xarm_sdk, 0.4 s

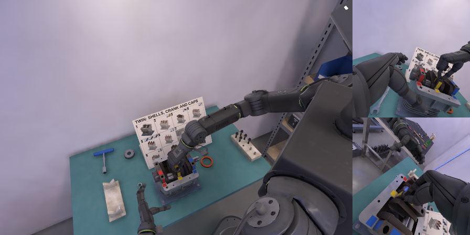R 434 65 227, 0 0 -100, 34 94 0, 3, tips 12 28 105, 13 50 106, 5 38 58, -8 34 52, -18 34 47. L 417 206 226, 13 -92 -36, -98 -7 -20, 81, tips 12 25 95, 18 -104 95, 3 -104 96, -10 -104 93, -24 -101 75. Base. Camera 138 363 976, 48 -50 -72, -75 -66 -4
right.set_servo_cartesian([433.5, 64.5, 226.8, 179.9, -0.1, 160.2])
right.set_gripper_position(34)
right.move_thumb(12.0, 27.9, 104.9)
right.move_index(13.4, 49.6, 105.8)
right.move_middle(5.3, 37.9, 58.3)
right.move_ring(-8.4, 34.5, 52.4)
right.move_little(-18.2, 33.7, 47.2)
left.set_servo_cartesian([416.6, 205.8, 226.4, -151.3, -66.1, -112.7])
left.set_gripper_position(850)
left.move_thumb(12.4, 25.1, 95.0)
left.move_index(17.6, -103.5, 95.3)
left.move_middle(3.4, -103.9, 96.2)
left.move_ring(-10.4, -104.5, 92.8)
left.move_little(-24.4, -100.7, 75.2)
base.move(0.0, 0.0, 0.0)

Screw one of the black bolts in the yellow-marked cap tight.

right.set_servo_cartesian([433.4, 64.3, 227.0, 179.9, -0.1, 160.2])
right.set_gripper_position(101)
right.move_thumb(8.8, 24.0, 104.5)
right.move_index(16.3, 53.7, 105.5)
right.move_middle(5.3, 37.9, 57.4)
right.move_ring(-8.4, 34.5, 52.5)
right.move_little(-18.1, 33.7, 47.3)
left.set_servo_cartesian([416.4, 205.6, 226.5, -151.3, -66.0, -112.7])
left.move_thumb(12.9, 25.8, 94.0)
left.move_index(17.5, -103.8, 94.8)
left.move_middle(3.5, -104.7, 96.4)
left.move_little(-24.3, -100.3, 75.8)
